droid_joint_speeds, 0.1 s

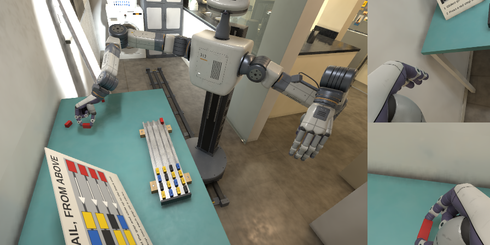R joints 103 57 -119 98 -134 56 -55, 662 -347 71, 38 28 -88, 59 -81 0, 16, tips 15 25 124, 15 68 125, 7 44 66, -10 40 58, -21 41 53. L joints -10 75 48 119 81 -95 18, 406 464 241, 0 0 -100, -100 0 0, 96, tips 15 12 123, 21 -106 124, 4 -106 125, -13 -107 122, -28 -104 102. Torso joints 655. Base. Camera 973 347 663, -66 -37 -66, -54 84 7

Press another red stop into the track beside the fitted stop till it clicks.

[-0.03, -0.40, 0.08, 0.61, 0.04, 1.32, 1.36, 0.98, 0.000, 0.000, 0.000, 0.000, 0.000, 0.000, 0.000, 0.000, -0.015, 0.000, 0.000, 0.000, 0.001, -0.002, -0.011, -0.01, 0.00, -0.02, 0.00, -0.01, 0.02, 0.00, 0.00, 0.000, 0.000, 0.000, 0.000, 0.000, 0.000, 0.000, 0.000, 0.000, 0.000, 0.000, 0.000, 0.000, 0.000, 0.000, 0.006, 0.000, 0.000, 0.00]
